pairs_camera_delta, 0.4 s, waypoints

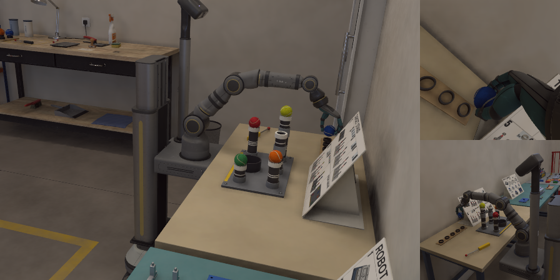R 503 -41 1736, -5 93 36, 93 18 -33, 41, tips 13 11 104, 18 65 105, 3 64 106. Base. Camera 701, 5 -93 -36

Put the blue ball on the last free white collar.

position x=-64 y=-31 z=-88 rotation rx=-0.4 ry=+5.1 rz=+2.3 grip=-15 thumb thumb_x=+1 thumb_y=+17 thumb_z=-3 index index_x=-1 index_y=-13 index_z=-2 middle middle_x=+0 middle_y=-8 middle_z=-1
